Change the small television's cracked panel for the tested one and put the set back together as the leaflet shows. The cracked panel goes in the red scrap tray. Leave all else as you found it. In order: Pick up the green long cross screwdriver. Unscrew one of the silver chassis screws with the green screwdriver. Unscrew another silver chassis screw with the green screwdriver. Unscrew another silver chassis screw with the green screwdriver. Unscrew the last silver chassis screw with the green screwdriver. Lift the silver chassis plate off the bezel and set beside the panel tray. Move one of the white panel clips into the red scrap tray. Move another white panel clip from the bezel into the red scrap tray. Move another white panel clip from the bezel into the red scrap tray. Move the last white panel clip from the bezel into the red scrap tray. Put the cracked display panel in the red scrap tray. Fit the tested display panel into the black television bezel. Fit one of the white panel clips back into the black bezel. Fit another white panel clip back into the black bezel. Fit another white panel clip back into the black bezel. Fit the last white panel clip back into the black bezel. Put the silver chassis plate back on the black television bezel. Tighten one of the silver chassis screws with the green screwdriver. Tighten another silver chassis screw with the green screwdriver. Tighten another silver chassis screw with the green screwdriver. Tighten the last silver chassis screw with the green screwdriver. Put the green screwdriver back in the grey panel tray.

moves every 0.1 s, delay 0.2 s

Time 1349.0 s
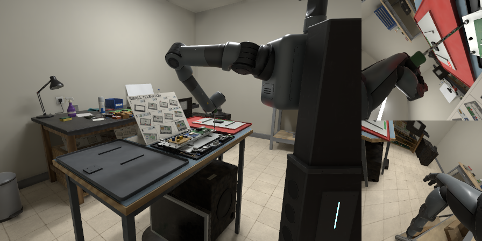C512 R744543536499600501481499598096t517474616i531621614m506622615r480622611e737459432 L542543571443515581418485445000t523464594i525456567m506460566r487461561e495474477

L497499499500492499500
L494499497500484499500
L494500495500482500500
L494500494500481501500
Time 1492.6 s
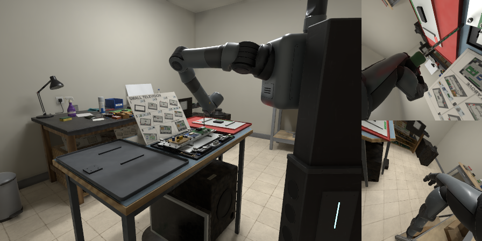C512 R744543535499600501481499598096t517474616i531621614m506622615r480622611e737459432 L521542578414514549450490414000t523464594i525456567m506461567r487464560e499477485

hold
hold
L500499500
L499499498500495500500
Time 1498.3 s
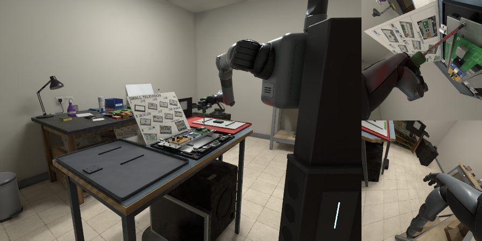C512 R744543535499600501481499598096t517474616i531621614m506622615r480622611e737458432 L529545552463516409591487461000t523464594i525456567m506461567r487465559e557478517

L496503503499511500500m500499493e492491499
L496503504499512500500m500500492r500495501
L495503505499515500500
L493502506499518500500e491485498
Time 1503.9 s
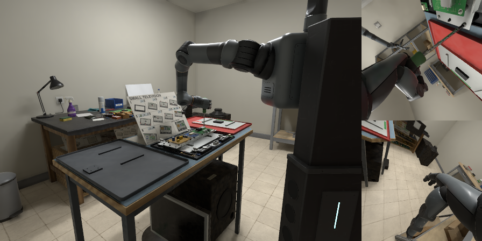C512 R744543535499600501481499598096t517474616i531621614m506622615r480622611e737458432 L545545585547516587414487549000t523464594i525456568m506461567r487461561e507470493

L499499501500499500500
L498496502500498500500
L499493501500497500500
L499493500500496500500
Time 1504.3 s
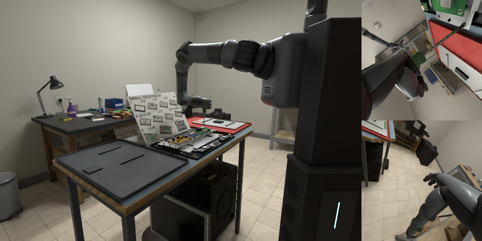C512 R744543535499600501481499598096t517474616i531621614m506622615r480622611e737458432 L544545585546516587413487548000t523465594i525456568m506461567r487461561e507470493

L496495502501491500500
L493496503501485500500
L492497502500482500500
L492499501500482500500
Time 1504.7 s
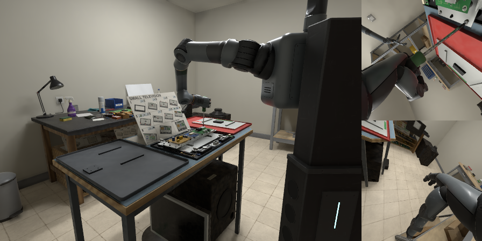C512 R744543536499600501481499598096t517474616i531621614m506622615r480622611e737458432 L542542586536515592408487538000t523465594i525456567m506461567r487461561e505468490

L492499501500482500500
L492500501499482500500
L492501500499482500500
L492501499500482500500
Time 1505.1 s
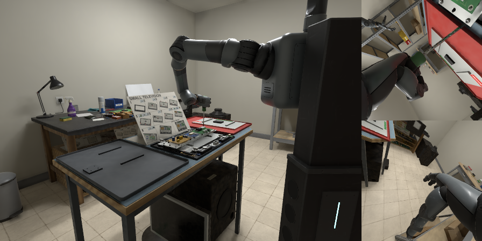C512 R744543535499600501481499598096t517474616i531621614m506622615r480622611e737458432 L538542587509515598401487511000t523465594i525456567m506461567r487461561e500466484

L491500499501481500500
L492499498501482500500
L492499497500482500500
L492499497500482500500
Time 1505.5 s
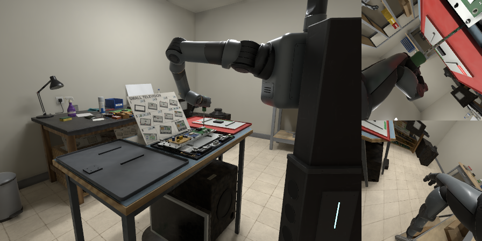C512 R744543535499600501481499598096t517474616i531621614m506622615r480622611e737458432 L533542587481515597402487483000t523465594i525456567m506461567r487461561e496469478

L492499497501482500500
L491499496501481500500e501503502
L492499496501481500500e503501506
L493499496500481500500e504502508
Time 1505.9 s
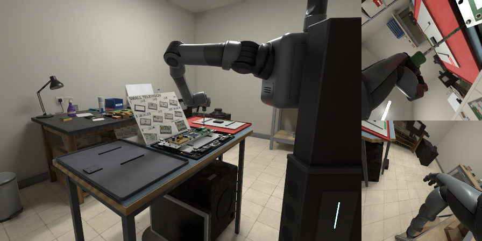C512 R744543535499600501481499598096t517474616i531621614m506622615r480622611e737458432 L528542585456516588410487458000t523465594i525456567m506461567r487461561e493473474

L493499495500481500500
L494500494501481501500
L495500494501481501500
L495500494500481500500
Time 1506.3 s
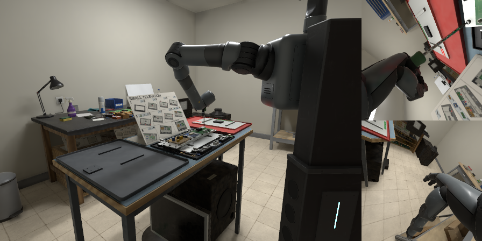C512 R744543535499600501481499598096t517474616i531621614m506622615r480622611e737459432 L524542582433516573426487435000t523465594i525456567m506461567r487461561e495473477

L496500493500481500500
L496500492501482500500
L498499495501489500500
hold
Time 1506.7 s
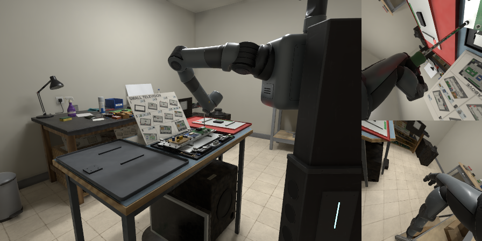C512 R744543535499600501481499598096t517474616i531621614m506622615r480622611e737459432 L521543578416516552446486417000t523465594i525456567m506461567r487461561e498476483

hold
hold
L500499500500499500500
L500499500500498500500
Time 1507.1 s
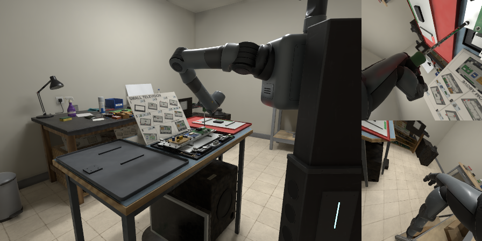C512 R744543535499600501481499598096t517474616i531621614m506622615r480622611e737459432 L521542577413516546452487413000t523465594i525456567m506461567r487460561e499478485

L499499497500492500500
L497499493500485500500e509502513
L497500492500482500500
L497499492500482500500
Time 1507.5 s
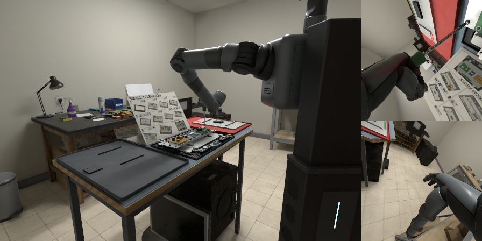C512 R744543535499600501481499598096t517474616i531621614m506622615r480622611e737459432 L520542576409516538460487410000t523465594i525456567m506461567r487460561e500478486

L498500492500481500500
L498500491500481500500
L499500490500481500500
L500499491500481500500
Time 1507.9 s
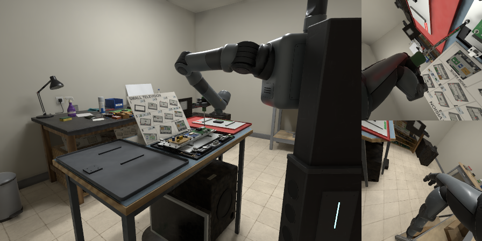C512 R744543535499600501481499598096t517474616i531621614m506622615r480622611e737459432 L519542571402516512486487402000t523465594i525456567m506461567r487460561e505481492

L501500492500481500500
L502500492500481500500
L502500491500482500500e515508512
L502500491500482500500e516502512
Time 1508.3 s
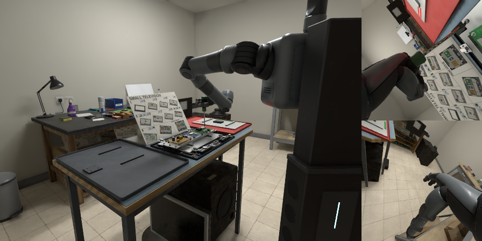C512 R744543535499600501481499598096t517474616i531621614m506622615r480622611e737459432 L519542566403515484514487402000t523465594i525456567m506461567r487460561e510486497

L503500492500482500500e523484518
L504500493500482500500e531471523
L504498493501481500500e532471520
Re500499501 L505498494501481499500e532479516
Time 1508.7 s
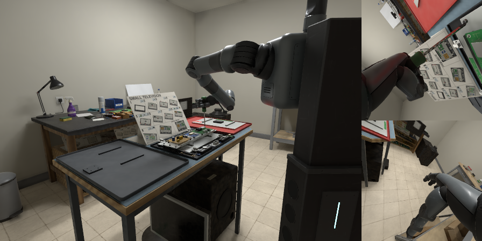C512 R744543535499600501481499598096t517474616i531621614m506622615r480622611e737458432 L520543561410515458540486409000t523465594i525456567m506461567r487460561e518485504

L506499494500481499500e530486513
L506499494500481499500e529491511
L505499494501482499500e528493510
L505499494501482500500e527496508
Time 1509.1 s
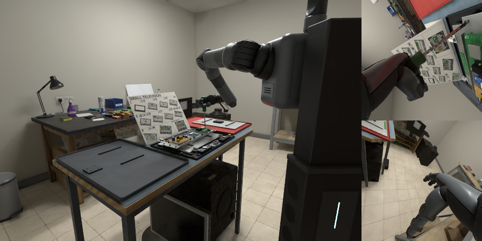C512 R744543535499600501481499598096t517474616i531621614m506622615r480622611e737458432 L523542557426515434564487425000t523465594i525456567m506461567r487460561e532476511

L506500494500482500500e527500507
L506501495500482499500e527503506
L506501496500485499500e523504504
L505500497501488500500e520504503
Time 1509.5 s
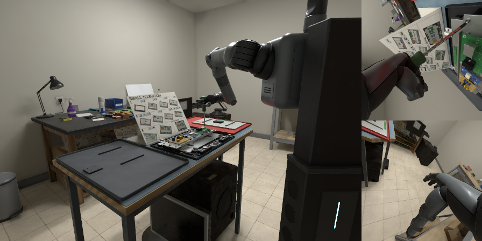C512 R744543536499600501481499598096t517474616i531621614m506622615r480622611e737458432 L526542554447515416583487445000t523465594i525456567m506461567r487460561e544475515

L504499498501490500500e517504502
L504500499500493500500e513506501
Re500501500 L502500499500496500500e507503501
hold
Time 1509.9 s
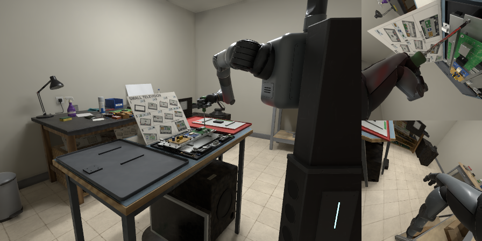C512 R744543536499600501481499598096t517474616i531621614m506622615r480622611e737458432 L529542553463515408591487461000t523465594i525456567m506461567r487460561e553477516

L500500500
hold
hold
L501499500500500501500
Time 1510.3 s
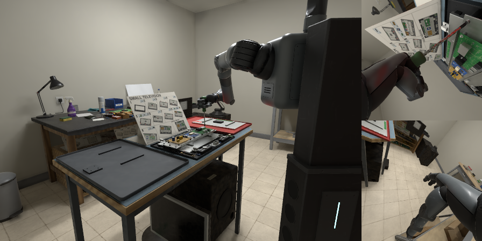C512 R744543536499600501481499598096t517474616i531621614m506622615r480622611e737458432 L530543552465515408592487463000t523465594i525456567m506461567r487460561e555478516

L502498500500500503500e509501501
L501498500500500504500e513502501
Re500501500 L501498501500500503500e511504500
Le507503500
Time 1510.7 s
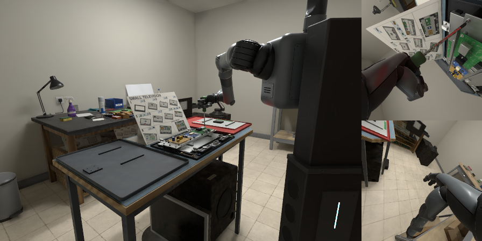C512 R744543536499600501481499598096t517474616i531621614m506622615r480622611e737458432 L530542552465514408592490463000t523465594i525456567m506461567r487460561e557478517

hold
L500501499500500500500
hold
L500500500
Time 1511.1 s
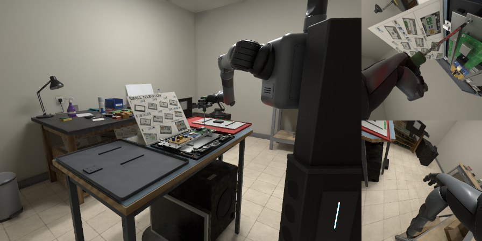C512 R744543535499600501481499598096t517474616i531621614m506622615r480622611e737458432 L530542553465513407593491463000t523465594i525456567m506461567r487460561e560479517

L499501500
L499502500
L499503500
L499504500
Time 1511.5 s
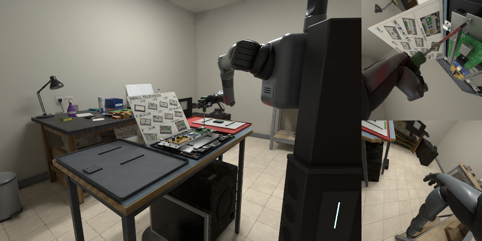C512 R744543535499600501481499598096t517474616i531621614m506622615r480622611e737458432 L530542553465513407593492463000t523465594i525456567m506461567r487460561e560479517

L499504500
L500503501
L500503500
L500504499
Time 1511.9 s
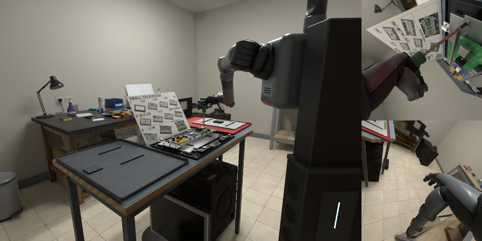C512 R744543535499600501481499598096t517474616i531621614m506622615r480622611e737458432 L530544553465513407593491463000t523465594i525456567m506461567r487460561e560481517

hold
L500503500499500500500m500498497r500503498
Lm500498496r500504496
Lr500505497
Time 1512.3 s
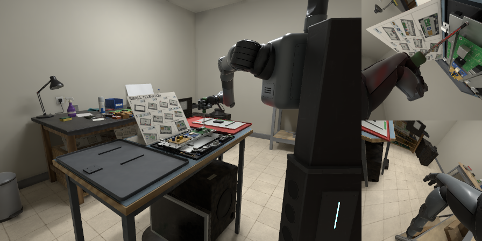C512 R744543535499600501481499598096t517474616i531621614m506622615r480622611e737458432 L530544552464514408593492463000t523465594i525456567m506461567r487460561e560482516

Lm500498495r500505496
Lr500504495
L498501500499500501500m500498495r500502495
L498500499499501501500
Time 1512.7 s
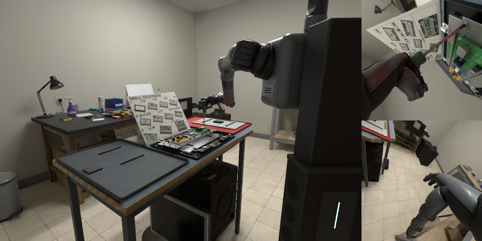C512 R744543535499600501481499598096t517474616i531621614m506622615r480622611e737458432 L531544553464514408592491463000t523465594i525457567m506462567r487464560e560482516

L498500500499503501500
L497500500499505501500
L496500501499507501500
L495500501499508501500e492493500
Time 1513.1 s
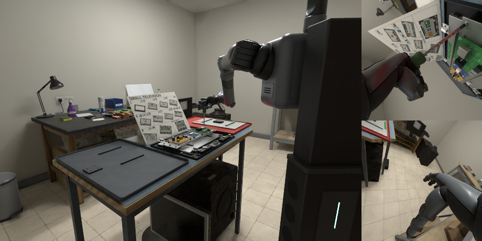C512 R744543535499600501481499598096t517474616i531621614m506622615r480622611e737458432 L530544553461513409591491460000t523465594i525457567m506462567r487466559e560480517

L495500502500510501500e492490500
L494501502500511501500
L494501503499514501500e492488499
L493501505499517500500e488485498
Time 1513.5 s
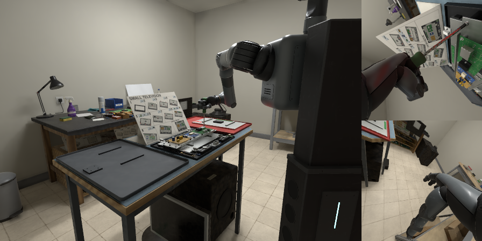C512 R744543535499600501481499598096t517474616i531621614m506622615r480622611e737459432 L528544554449513415585492447000t523465594i525457567m506462567r487466559e557476516

L492501506499518500500e489486498
L492501506500518501500e486489498
L494501506500519501500e483490497
L494501507500519501500e480493496
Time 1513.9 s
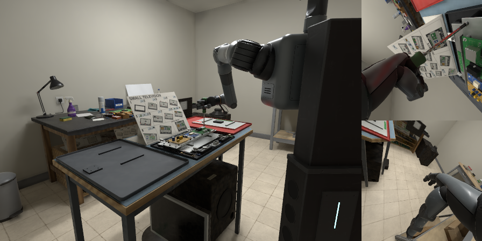C512 R744543535499600501481499598096t517474616i531621614m506622615r480622611e737459432 L524544557429513431569491428000t523465594i525457567m506462567r487466559e553469516

L494500507500518501500e476496495
L495500506500518501500e474498494
L495501507500518501500e474500493
L495501507500518501500e472502491
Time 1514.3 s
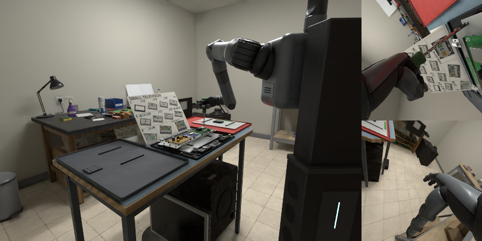C512 R744543535499600501481499598096t517474616i531621614m506622615r480622611e737458432 L521544560412513453546492411000t523465594i525457567m506462567r487466559e544465514

L495501507500519501500e472504490
L496501508500519501500e473504489
L498501509499518501500e474506489
L499502509499518501500e474508488
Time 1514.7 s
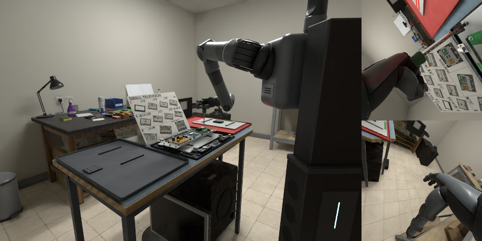C512 R744543535499600501481499598096t517474616i531621614m506622615r480622611e737459432 L519544565403513480519492402000t523465594i525457567m506462567r487466559e532465510

L499502509500519501500e474508486
L499502509500519501500e475508485
L500502509500519502500e475509484
L500502509501519501500e476509482
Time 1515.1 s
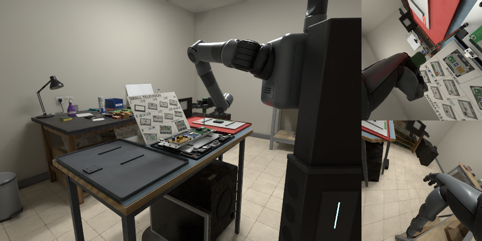C512 R744543535499600501481499598096t517474616i531621614m506622615r480622611e737458432 L519544570401514507491492401000t523465594i525457567m506462567r487466558e520467504

L500502509501519501500e477509481
L501502508500517501500e478509481
L500502505500511501500e488506489
Le496503496
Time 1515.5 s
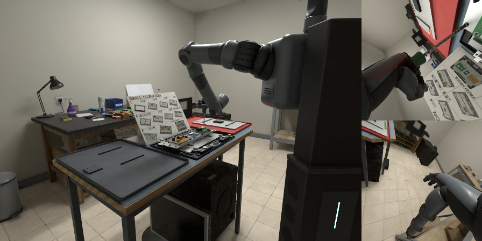C512 R744543535499600501481499598096t517474616i531621614m506622615r480622611e737459432 L520544575407513535464492407000t523465594i525457567m506462567r487466558e510470496

hold
hold
L500502503501505501500e495504495
L501501505501511501500e489506488
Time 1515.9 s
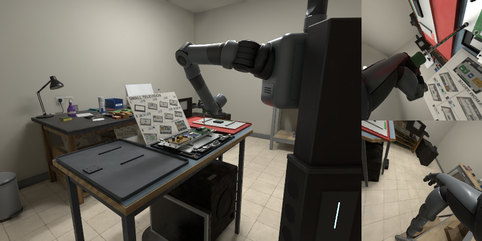C512 R744543535499600501481499598096t517474616i531621614m506622615r480622611e737458432 L520544576410513541458492410000t523465594i525457567m506462567r487466558e506471493

L502501506501515501500e485506483
L503501508501518501500e486504483
L504502508501519501500e487504483
L504502508501519500500e489503484
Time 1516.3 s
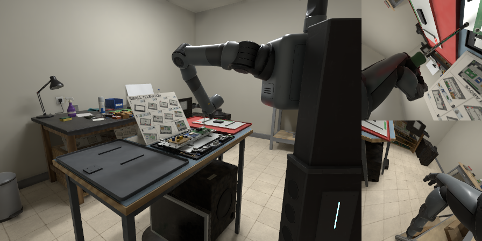C512 R744543535499600501481499598096t517474616i531621614m506622615r480622611e737459432 L522544578418513556443492418000t523465594i525457567m506462567r487466558e502473488

L505502507500519500500
L505502507501519500500
L506502506501519500500
L507502505500519500500
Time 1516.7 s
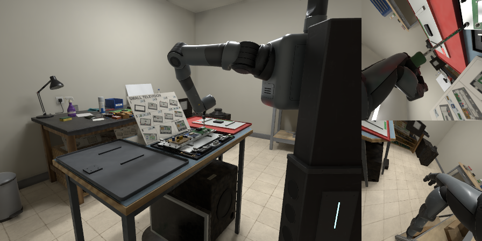C512 R744543535499600501481499598096t517474616i531621614m506622615r480622611e737459432 L525544582438513577422492438000t523465594i525457567m506462567r487466558e497473481

L507502505501519500500
L507502505501519500500
L507502504500519500500e504493505
L507502504500519500500
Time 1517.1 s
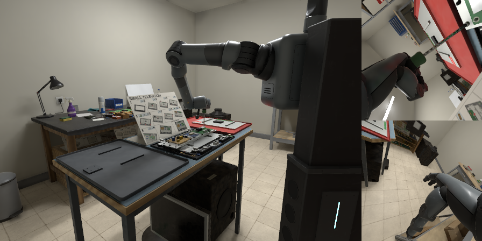C512 R744543535499600501481499598096t517474616i531621614m506622615r480622611e737459432 L530544585462512592408492463000t523465594i525457567m506462567r487466558e496472478

L508502503501519500500
L508502502501519500500
L508502501500519500500
L508502500500519500500e507502512
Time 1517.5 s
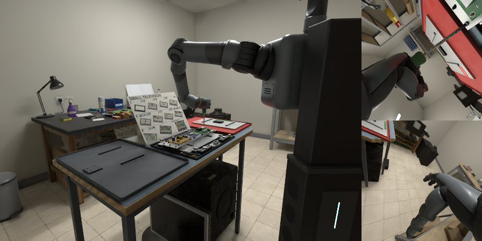C512 R744543535499600501481499598096t517474616i531621614m506622615r480622611e737459432 L534544586489512599401491490000t523465594i525457567m506462567r487466558e498469481

L508502500501519499500e507504512
L508502499501519499500e510505515
L509502498501519500500
L508502498500519500500
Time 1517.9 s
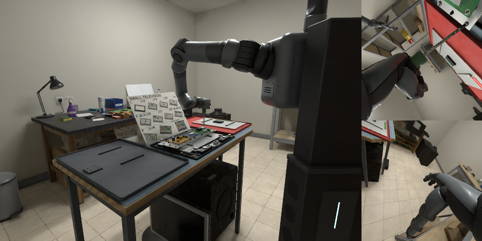C512 R744543535499600501481499598096t517474616i531621614m506622615r480622611e737458432 L539544586518512598402492519000t523465594i525457567m506462567r487466558e501468486

L507502499500517499500
L506502499501513499500
L503502499501507499500
L501502499501503499500
